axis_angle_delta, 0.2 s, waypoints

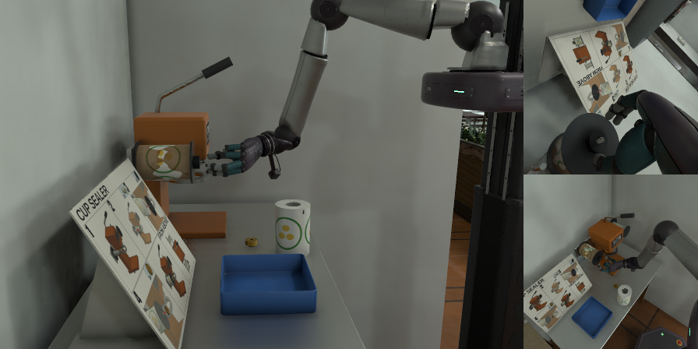R 673 -177 234, 98 -18 -3, 17 96 -24, 52, tips 15 13 124, 24 81 126, 6 80 125, -10 40 66, -21 39 59. Base. Camera 836 1015 476, -23 -95 -22, -97 24 0

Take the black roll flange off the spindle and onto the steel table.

position: 3.0 -0.7 0.1; rotation: -0.45 -0.87 -0.20 1.9; gripper: 5.2; thumb: 0.0 -0.1 0.0; index: -0.1 0.1 0.0; middle: 0.0 0.1 0.0; ring: 0.0 0.0 -0.1; little: 0.0 0.0 0.0
base: 0.0 0.0 0.0
